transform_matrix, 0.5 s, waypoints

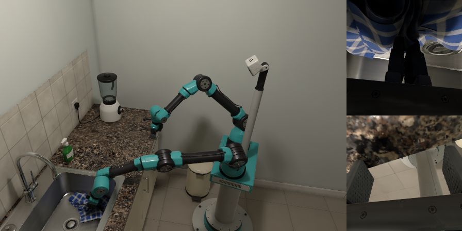R 614 92 926, 0 0 -100, 0 -100 0, 94. L 767 737 800, 42 13 -90, -30 95 0, 6. Camera 13 1561 2135, 26 -80 -55, -94 -34 5
right matrix: 1.000 0.000 0.000 0.614 0.000 -1.000 0.000 0.092 0.000 0.000 -1.000 0.926; gripper: 0.094
left matrix: -0.859 -0.297 0.417 0.767 -0.267 0.955 0.132 0.737 -0.437 0.002 -0.899 0.800; gripper: 0.006

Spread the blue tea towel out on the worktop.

right matrix: 1.000 0.000 0.000 0.608 0.000 -1.000 0.000 0.091 0.000 0.000 -1.000 0.938
left matrix: -0.865 -0.272 0.421 0.763 -0.244 0.962 0.121 0.734 -0.438 0.002 -0.899 0.844; gripper: 0.007
